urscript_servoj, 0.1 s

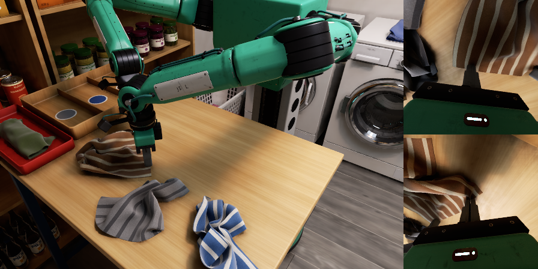R joints 110 37 -120 112 -83 58 -54, 549 -130 23, 9 16 -98, -82 -55 -16, 2. L joints 105 11 -117 83 108 -69 29, 624 5 16, 0 0 -100, -59 -81 0, 0. Torso joints 554. Base. Camera 995 530 551, -61 -54 -58, -66 75 -1
servoj([1.9157, 0.6455, -2.0951, 1.9527, -1.4549, 1.0054, -0.9436]) # right
rq_move(251) # right
servoj([1.8287, 0.2001, -2.0421, 1.4563, 1.8845, -1.1972, 0.5072]) # left
rq_move(255) # left
set_torso([0.554])
set_base([0.000, 0.000, 0.0000])

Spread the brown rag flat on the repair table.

servoj([1.9345, 0.6511, -2.0891, 1.9690, -1.4329, 1.0169, -1.0008]) # right
rq_move(255) # right
servoj([1.8520, 0.2279, -2.0313, 1.4966, 1.8943, -1.2001, 0.5472]) # left
rq_move(247) # left
